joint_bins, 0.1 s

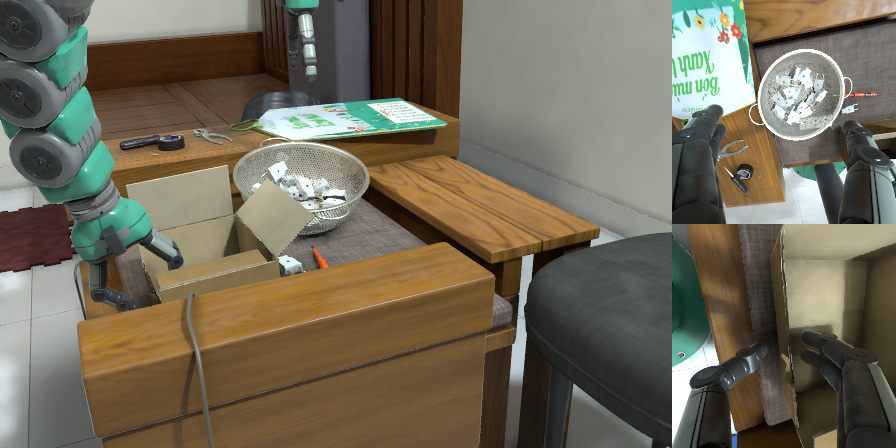R joints -31 25 28 33 -6 -15 -30, 434 -27 46, 29 17 -94, 94 14 31, 36, tips 0 -27 146, 12 26 146, -12 26 147. L joints 9 21 -1 16 1 17 78, 723 312 276, 0 0 -100, -7 -100 0, 126, tips 0 75 145, 12 -74 147, -12 -74 147. Camera 495 -823 449, 22 90 -38, 97 -25 -4

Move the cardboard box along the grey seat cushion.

134 124 122 130 143 129 125 75 128 128 128 128 128 128 128 128 128 128 128 128 128 128 128 128 255 128 128 128 128 128 128 128 128 128
